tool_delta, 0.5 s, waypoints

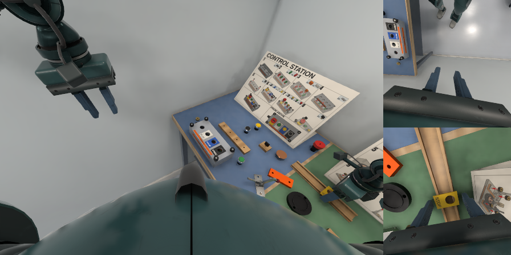R 512 549 146, 0 100 0, 89 0 46, 70. L -216 238 256, 0 100 0, -94 0 -34, 33. Base. Head 0 50. Camera 1432, 0 77 64, 100 0 0

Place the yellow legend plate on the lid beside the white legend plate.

R500500501500500500461 L500500500 B500500500 E499500
